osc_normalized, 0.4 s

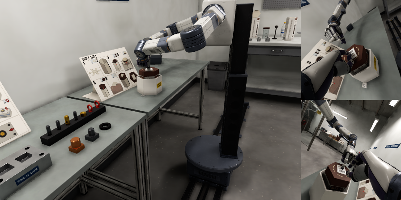R 475 128 1025, -18 63 -76, 0 77 64, 2, tips 15 34 124, 16 59 125, 6 43 74, -10 40 66, -22 39 60. L 457 256 971, 4 -19 -98, -25 95 -19, 0, tips 33 -78 94, 29 -109 122, 5 -40 64, -10 -38 59, -22 -37 55. Base. Camera 114 1514 1327, 23 -89 -39, -97 -23 -5

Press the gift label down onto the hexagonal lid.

[0.050, -0.227, 0.153, 0.000, 0.000, 0.000, 0.97, 0.000, 0.000, 0.000, 0.000, 0.000, 0.000, 0.000, 0.000, 0.000, 0.000, 0.000, 0.000, 0.000, 0.000, 0.000, -0.036, 0.072, 0.000, 0.000, 0.000, 0.000, 1.00, 0.000, 0.000, 0.000, 0.000, 0.000, 0.000, 0.000, 0.000, 0.000, 0.000, 0.000, 0.000, 0.000, 0.000, 0.000, 0.000, 0.000, 0.000]
